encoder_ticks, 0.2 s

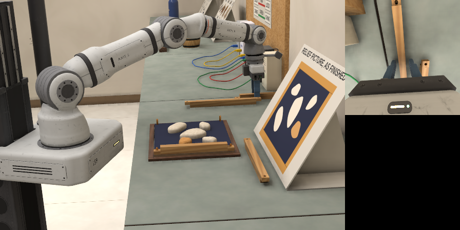R joints -51 68 36 -1 74 32, 538 591 18, 3 1 -100, 33 -94 0, 36. Torso joints 411. Camera 816 -1291 533, -29 91 -30, 95 29 -5
1464,2824,2456,2036,2894,2416,36,411

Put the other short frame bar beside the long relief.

1464,2829,2451,2036,2895,2416,36,411
